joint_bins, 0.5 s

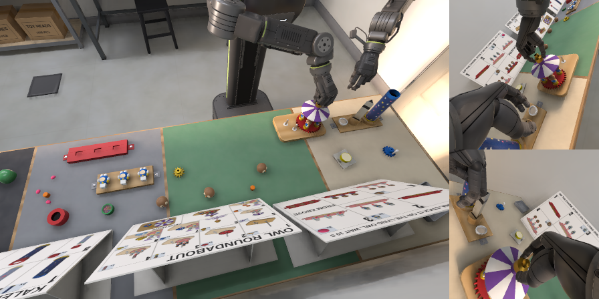R joints 105 15 -107 97 -114 60 -108, 545 53 141, 1 -1 -100, 94 35 1, 11, tips 7 23 104, 14 55 106, 6 38 58, -8 34 52, -18 34 47. L joints 118 66 -120 122 79 -47 31, 487 210 150, 0 0 -100, -86 51 0, 26, tips 13 -20 105, 20 -58 105, 5 -59 105, -9 -34 55, -18 -34 49. Torso joints 633. Base. Camera 976 -424 726, -48 14 -87, 24 97 3

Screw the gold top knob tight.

128 128 128 128 128 128 128 55 128 123 129 128 133 129 127 128 130 128 128 130 128 128 130 128 128 128 128 128 128 128 82 129 127 128 128 128 128 128 128 128 128 128 128 128 128 128 128 128 128 128
